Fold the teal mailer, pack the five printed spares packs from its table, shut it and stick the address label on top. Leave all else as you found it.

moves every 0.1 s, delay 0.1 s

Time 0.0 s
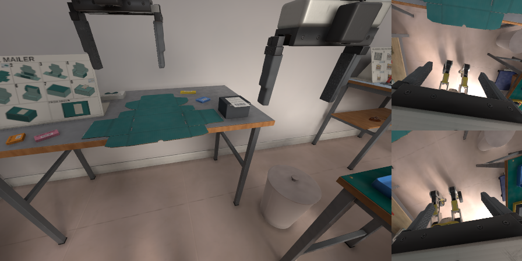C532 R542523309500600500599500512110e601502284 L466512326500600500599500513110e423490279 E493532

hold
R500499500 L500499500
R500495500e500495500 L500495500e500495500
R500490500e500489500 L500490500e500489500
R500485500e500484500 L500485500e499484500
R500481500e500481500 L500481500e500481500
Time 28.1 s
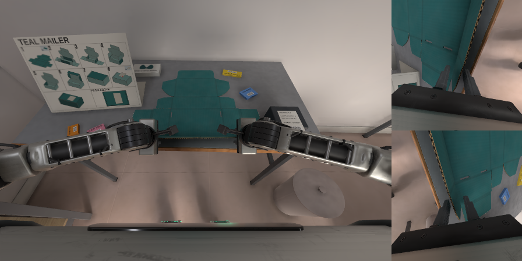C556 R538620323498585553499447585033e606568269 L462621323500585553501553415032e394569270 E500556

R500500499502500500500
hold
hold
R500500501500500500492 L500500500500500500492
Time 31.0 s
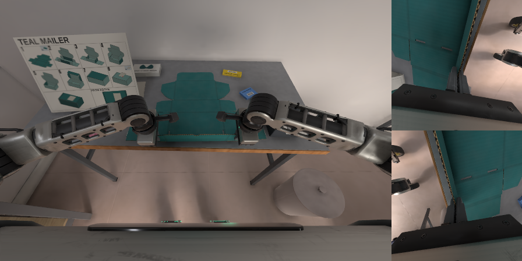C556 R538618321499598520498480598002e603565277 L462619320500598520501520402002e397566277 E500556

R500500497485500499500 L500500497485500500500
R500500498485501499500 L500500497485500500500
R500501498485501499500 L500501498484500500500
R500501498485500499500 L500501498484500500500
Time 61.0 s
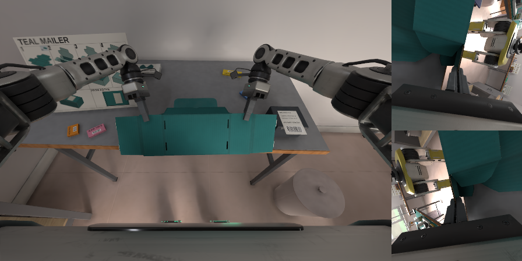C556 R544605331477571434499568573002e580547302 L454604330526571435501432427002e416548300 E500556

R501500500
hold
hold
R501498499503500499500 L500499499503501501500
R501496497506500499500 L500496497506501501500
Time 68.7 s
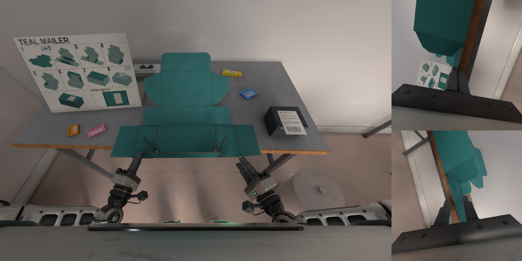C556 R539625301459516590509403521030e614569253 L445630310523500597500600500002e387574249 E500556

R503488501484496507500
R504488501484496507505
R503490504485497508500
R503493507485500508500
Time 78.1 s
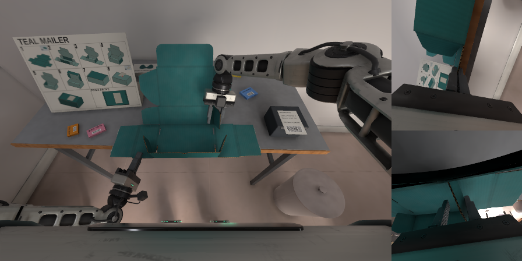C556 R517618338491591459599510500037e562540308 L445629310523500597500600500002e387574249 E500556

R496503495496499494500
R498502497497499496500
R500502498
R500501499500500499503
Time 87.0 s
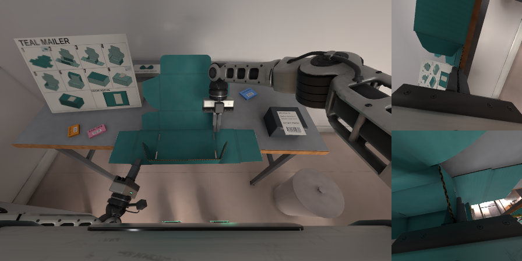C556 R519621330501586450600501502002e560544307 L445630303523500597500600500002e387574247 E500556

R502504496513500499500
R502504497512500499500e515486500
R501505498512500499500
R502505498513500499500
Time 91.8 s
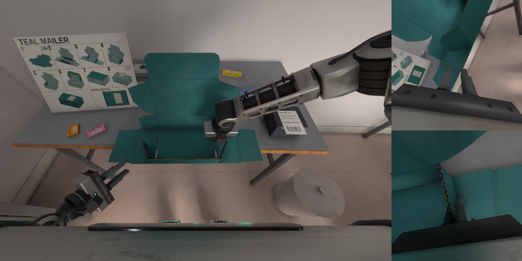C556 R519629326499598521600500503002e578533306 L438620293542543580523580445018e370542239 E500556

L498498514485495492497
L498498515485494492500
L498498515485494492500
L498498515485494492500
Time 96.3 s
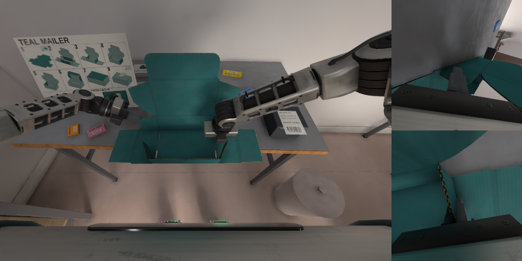C556 R519629326499598521600500503002e578533305 L446620341582557502557418501000e389555278 E500556

L499499491
L500499491
L501499492
L502499492
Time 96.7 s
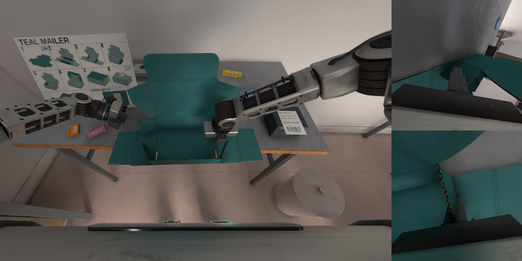C556 R519629326499598521600500504002e578533305 L446620336582557502557418501000e386554274 E500556

L503499491500498500500
L503499490500495500500
L504499491500494500500
L505499492499494500500
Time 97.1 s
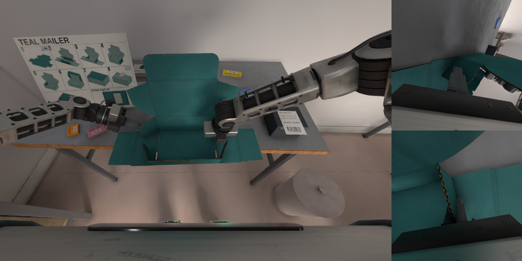C556 R519629326499598521600500504002e578533305 L447620333582557505557418503000e383552270 E500556

R502505500 L505500493499494500500
L506500493500494500500
L507500493500494500500
L508500493500494500500
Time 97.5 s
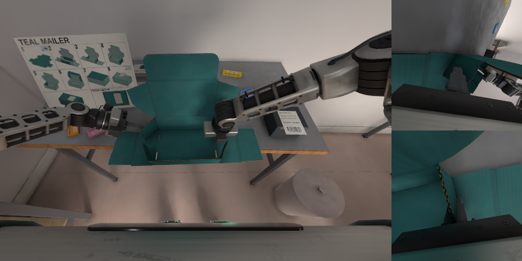C556 R519629326499598521600500504002e578533305 L449619330581558513557418509000e380551266 E500556

L508500494500494500500
L508500494500494499500
L509500495500494499500
L510499495500494500500
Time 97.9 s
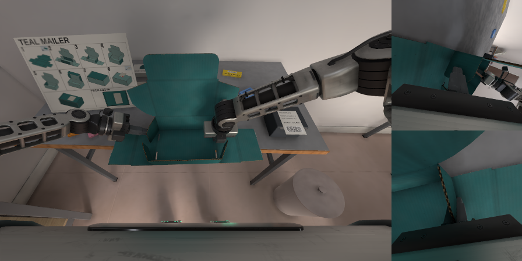C556 R519629326499598521600500504002e578533305 L452619327579557520555418514000e378550262 E500556

L510499496499494500500
L510500498500494500500
L510500499500494500500
L510500500500494500500
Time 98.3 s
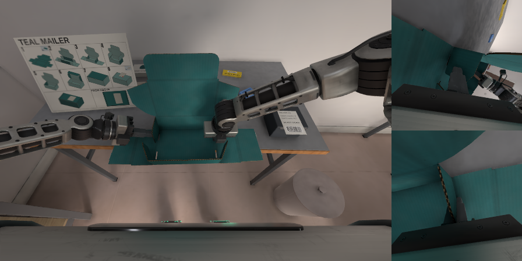C556 R519629326499598521600500503002e578533305 L456619325577557528554418519000e377549261 E500556

L510500501500496500500
L511500501500498500500
L511499502
L510499503
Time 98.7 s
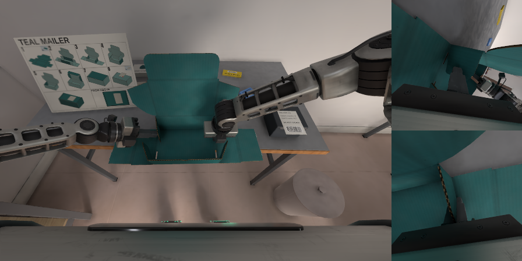C556 R519629326499598521600500503002e578533305 L461619325575557533553418523000e378549263 E500556

L507500503
L505501502
L504501502
L504501502
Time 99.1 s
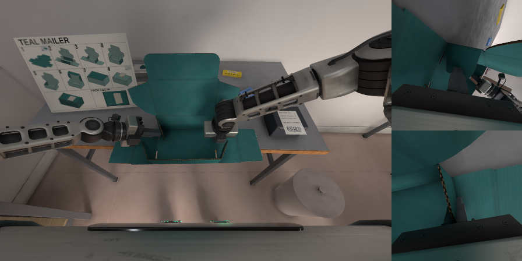C556 R519629326499598521600500503002e578533305 L464619326575557533552418523000e379549265 E500556

L504501502
L505500502
L504500502
L503500502
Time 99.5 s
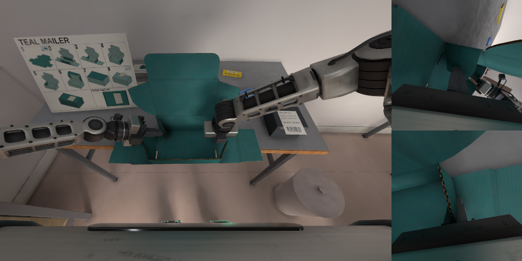C556 R519629326499598521600500503002e578533305 L465619327575557533552418523000e380549267 E500556

hold
hold
hold
L501501502
L502501504
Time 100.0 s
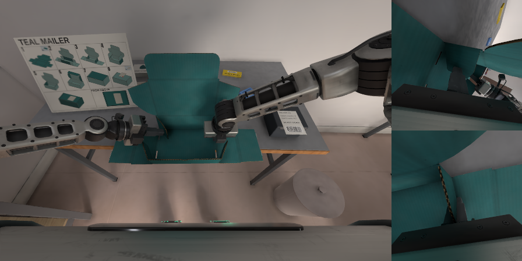C556 R519629326499598521600500503002e578533305 L466619327575557533553418523000e380549267 E500556

L502501505e503498506
L502501504
L503501503
L504501502
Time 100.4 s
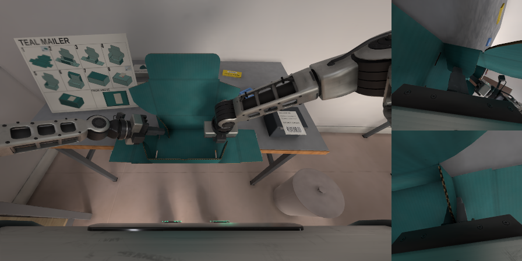C556 R520629326499598521600500502002e578534305 L467619328575557532553418523000e381549269 E500556

L504501503
L504501503
R501504500 L504501503
L504501503
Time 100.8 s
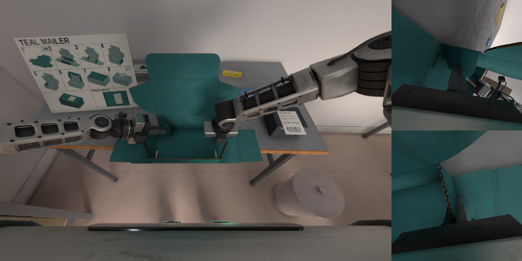C556 R520629326499598521600500502002e578534305 L468620329575557533553418523000e382550270 E500556

R501505500 L504500503
L503500503
L503500504
R501504500 L503500504
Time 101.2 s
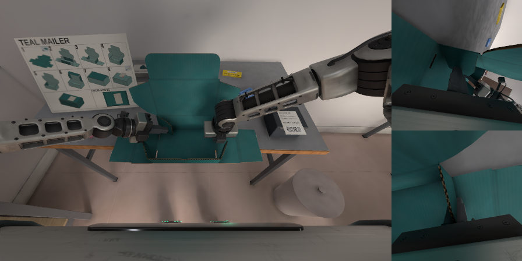C556 R520629326499598521600500502002e578534305 L470620330575557533553418523000e383550272 E500556

L503500503
R501505500
hold
hold
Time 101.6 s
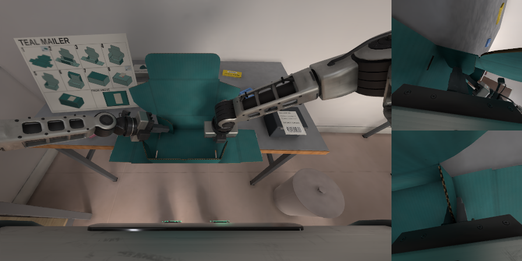C556 R520629326499598521600500502002e578534305 L471620331575557532553418523000e384550273 E500556

L497500500500501500500
L494499498500502500500
R501504500 L491499496
L491500495
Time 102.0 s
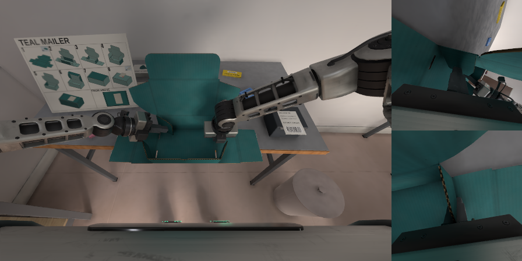C556 R520629326499598521600500502002e578534305 L469619331576557531553418522000e383550272 E500556

L491501495
R501505500 L490500495
L489499496
L487499497499501500500
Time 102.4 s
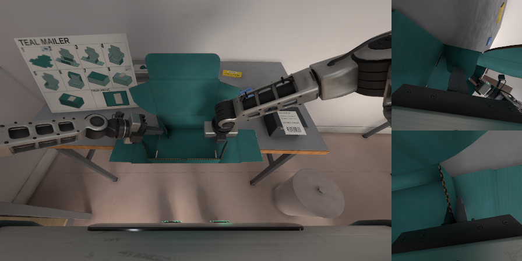C556 R520629326499598521600500502002e578534305 L465619328576557531553418522000e381550268 E500556

L485500498499502500500
L484501499500503500500
L486501501500505500500
L487501502500507500500
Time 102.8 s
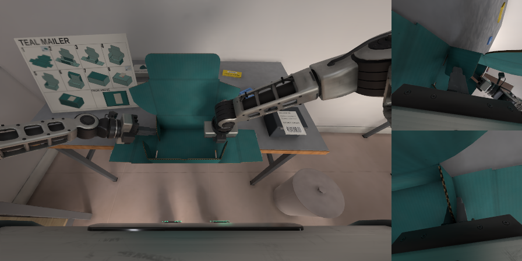C556 R520629326499598521600500502002e578534305 L458619327577557528554418520000e379550264 E500556

L489501503500507500500
L491501503500507500500
R501504500 L493500504500506500500
L494500504500504500500
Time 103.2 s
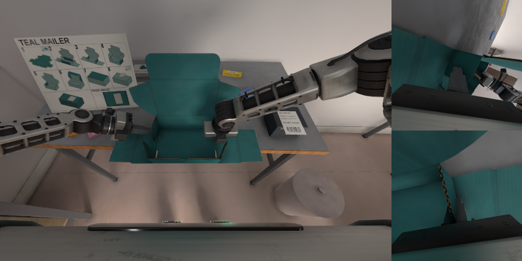C556 R520629326499598521600500502002e578534305 L454619328579557520555418514000e379551264 E500556

L497500503500502500500
R501505500 L499501501
hold
hold
hold
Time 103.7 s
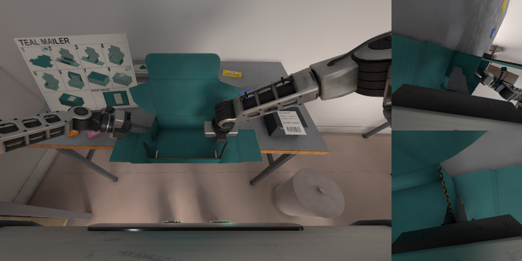C556 R520629326499598521600500502002e578534305 L452619329580557518556418513000e380551265 E500556

hold
R501504500 L500501501
hold
R501505500
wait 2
R501504500 L494500497500500499514
L488500493500499498508
R501505500 L481498489501497497500
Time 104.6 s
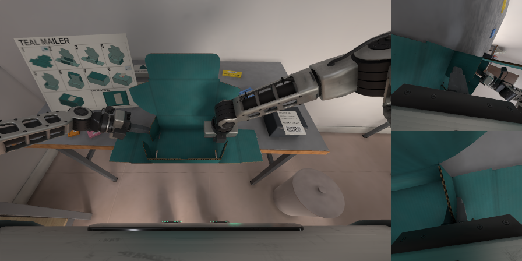C556 R519629326499598521600500502002e578534305 L452619329580557518555418513007e379551264 E500556

L476497486501497497500
L473497485501497496504
R501504500 L474496484501496496508
L474497483501496496500e492495474
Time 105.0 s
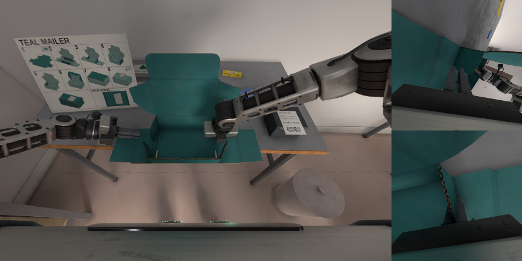C556 R520629326499598521600500502002e578534305 L442618323582553522551415514010e375549256 E500556

R501505500 L474497484501497496505
L473498484501497495500e494496478
L474498485502497495505
L474502484502498494500
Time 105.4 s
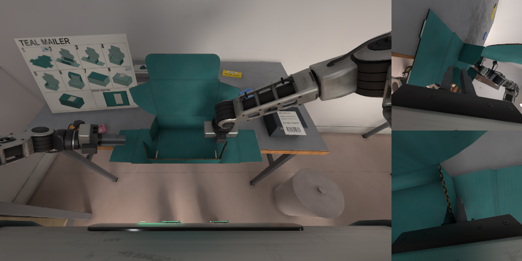C556 R520629326499598521600500502002e578534305 L431616316584547528545412515019e372546246 E500556

R501504500 L475504486502500492505
L475507486503502490500
L475508487503503489506
R501505500 L476509488503503488500e513534495
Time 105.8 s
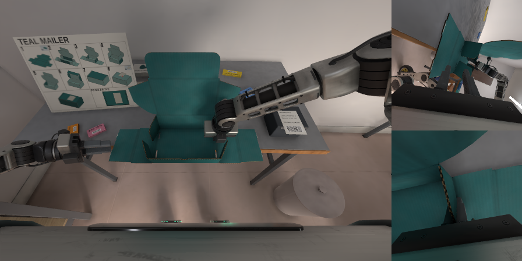C556 R520629326499598521600500502002e578533305 L420617309588536530534407512029e372549240 E500556

L479511489504503487500
R501504500 L487518491504503486500e525547508
L496521497504503486500
R501505500 L506522499503503487500e536545525
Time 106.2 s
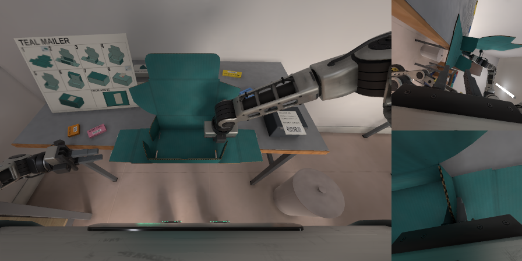C556 R520629326499598521600500502002e578534305 L410623305595517528516401505035e379565240 E500556

L514518502503503489495
L524512504501502493500e525524513
R501504500 L528506508500501497497
L524503507
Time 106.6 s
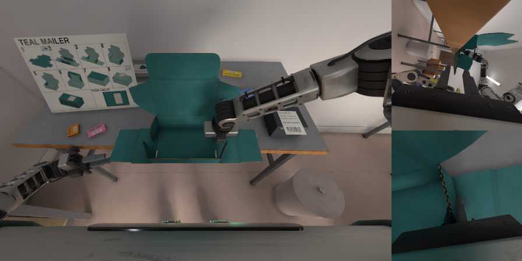C556 R520629326499598521600500502002e578534305 L416630305597500525500400500030e393580248 E500556

L518501506e504507491
R501505500 L510500503
hold
hold
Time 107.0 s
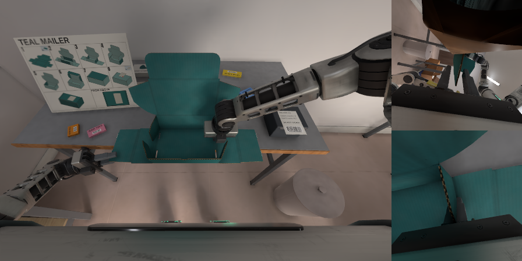C556 R520629326499598521600500502002e578534305 L424631307597500524500400501028e395583245 E500556

R501504500
L500500501500500500492
R501505500
L500500500500500500492
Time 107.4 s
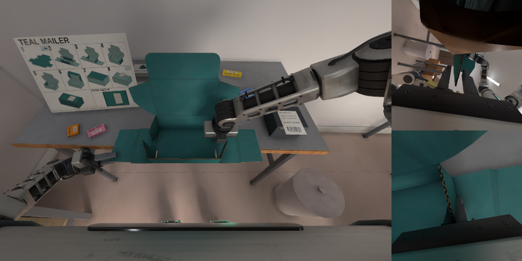C556 R520629326499598521600500502002e578534305 L423630307597500524500400501020e395583245 E500556

hold
R501504500 L500501501500500500495
hold
R501505500 L500501500500500500497
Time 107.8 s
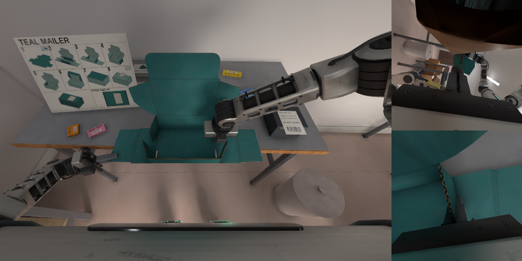C556 R520629326499598521600500502002e578534305 L423630307597500524500400501004e395583245 E500556

hold
hold
R501503500496500499500
R501501501492500499500
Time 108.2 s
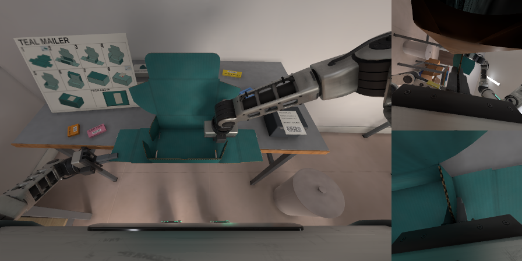C556 R520629326499598521600500502002e578534305 L423630307597500524500400500002e395583245 E500556

R501500501489500499500 L500501500500500501500
R501500500489500499500 L500500501
R501500500489500499500 L500498501499500503500
R500499501488500499500 L500496501499500504500
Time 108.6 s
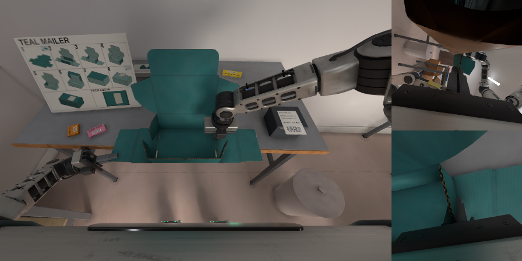C556 R520627326499600510600500502002e578533306 L423630307597500525500400500002e394582245 E500556

R500499501488500499500 L500494500500500505500
R500500501489500500500e494502502 L500492499500500507500e490492485
R501501500493499500500 L500489499500501509500
L501488500500501510500
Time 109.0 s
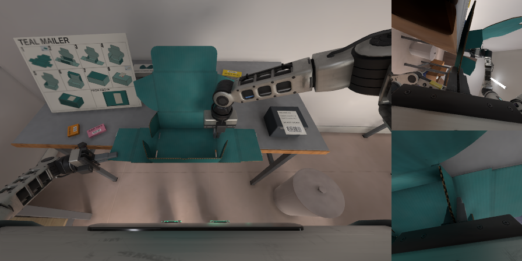C556 R519626327500600495600501502002e577533306 L424628307596508525509400501002e390579239 E500556

R500504499 L501488500500501509500
L501489500500501508500
L502488500500501510500
L504485500500501512500
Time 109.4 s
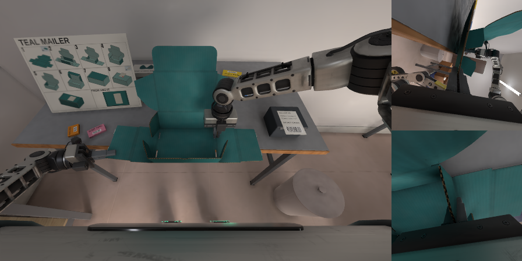C556 R519625327499600493600501502002e576533306 L424623307594522525523403501002e384573233 E500556

L505483500500501514500
L506483500500501514500
L507484500500501514500
L507485500500501514500
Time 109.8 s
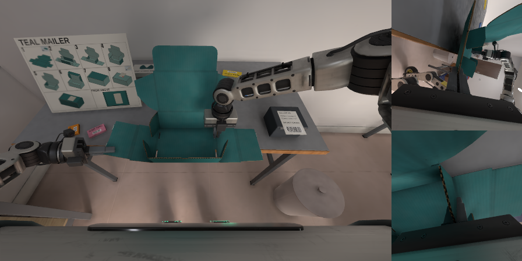C556 R520626327499600493600501502002e577533306 L426617307588541525542409502002e377560229 E500556

L509485501501501514500
L510485501500501514500
L511485501500501514500
L512485500500501514500
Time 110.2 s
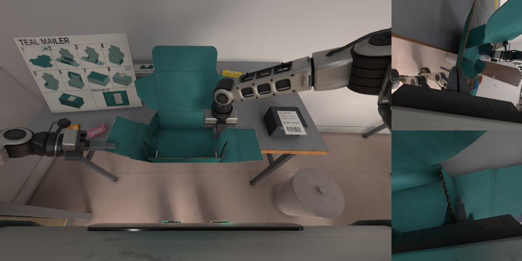C556 R520626327499600493600501502002e576533306 L430610307577559525561421501002e371545232 E500556

L513486499500501514500
L513488499500501514500e499484509
L513488499499502513500e501515496
L513488499499501513500
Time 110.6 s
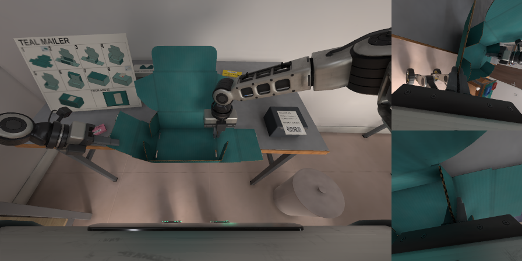C556 R519626327500600493600501502002e576533306 L435604307562575525577436501002e369529239 E500556

R501505498501500499500 L513490499499501514500
R501506498504500499500 L514491501500501515500
R501507497505500499500 L515492501500501515500
R501506497505499499500 L515493500500501514500
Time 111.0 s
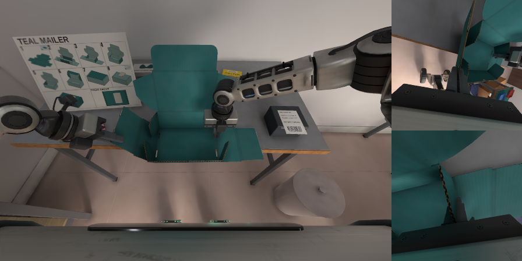C556 R520625327499600497600501502002e577532306 L440599307545586524589454502002e371544238 E500556

R501507497505499499500 L516495500500501514500
R501507497505500499500 L517496500500501514500
R501507497505500499500 L518496500499501514500
R501507497505500499500 L519496500499501514500
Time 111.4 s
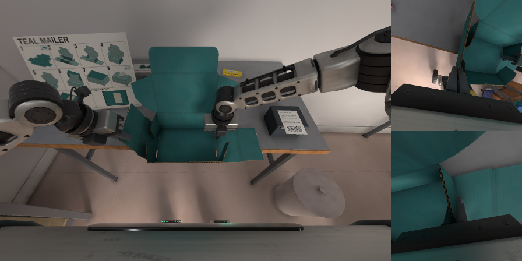C556 R520627327499600508600501502002e578532306 L447596307525594524597474502002e378560249 E500556

R502507497504500499500e497499501 L519497500499501514500e530515542
R502507497504500499500 L518498500499501515500e528506542
R501507498505500499500 L517499501499501515500e529501541
R500507498505500499500e502510499 L517499501499501514500e529500538
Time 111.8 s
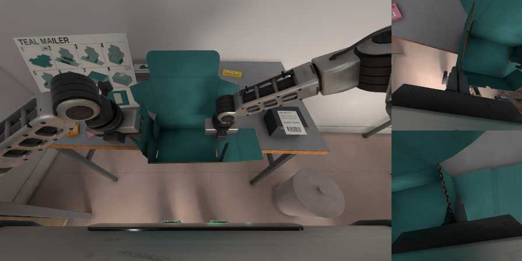C556 R520629326500599517600500502002e577532306 L454595307504597524600496502002e391568267 E500556

L515500501499501511500e522492533
R501505498500499499500 L510500500499500508500e512484527
hold
hold
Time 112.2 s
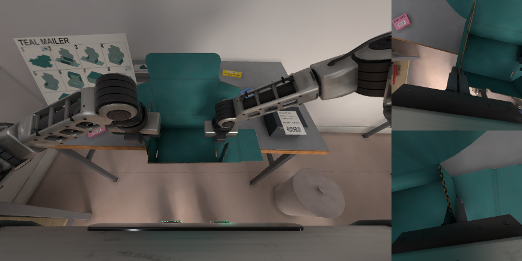C556 R520629326499598521600500502002e578534305 L460595307487596525599513501002e400565282 E500556

L500500500499500500500
hold
L501500500498500500500
hold
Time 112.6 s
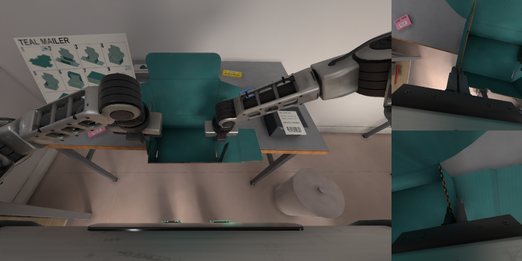C556 R520629326499598521600500502002e578534305 L460595307486596524599514501002e400564283 E500556

hold
L496500500498500496500e487490495
L491500500498500491500e472483486
L484501499498500486500
L480503498498500482500
